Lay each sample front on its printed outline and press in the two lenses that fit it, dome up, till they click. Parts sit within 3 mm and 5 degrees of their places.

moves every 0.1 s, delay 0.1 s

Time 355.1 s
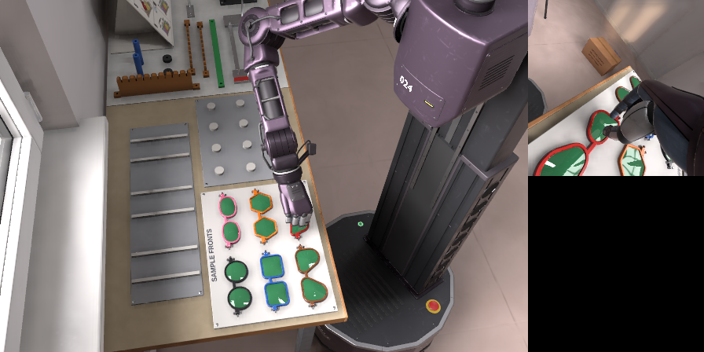C555 R524769416498600497541498409006t512525605i513551606m505537562r492534556l482532550e501696496

hold
hold
hold
R501493500t500490500i500511500
R500485501t500478500i500523500
R499478506t500469499i499532499
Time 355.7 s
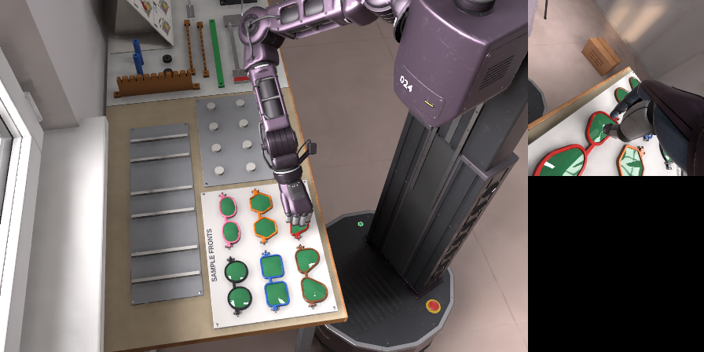C555 R524768415498600497541498409007t513525605i513553606m505537562r492534556l482532550e501696496

R500475513t500475499i500523499
R500471523t500486499i500512499
R499468531
R499468533
R499470532
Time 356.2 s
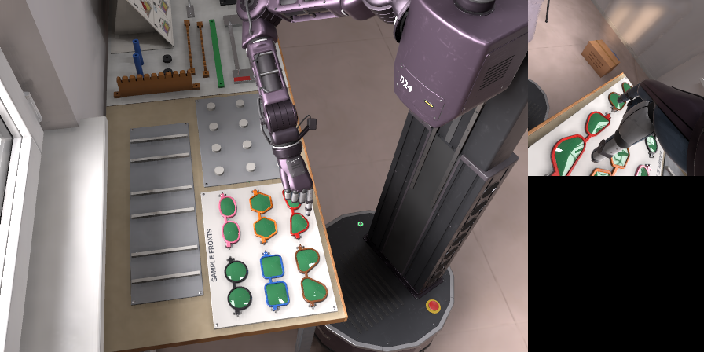C555 R523754424498600497541498409055t512493604i513585605m505537562r492534556l482532550e501686507

R499475525
R500480519
R501485513
R501489509
R501494504
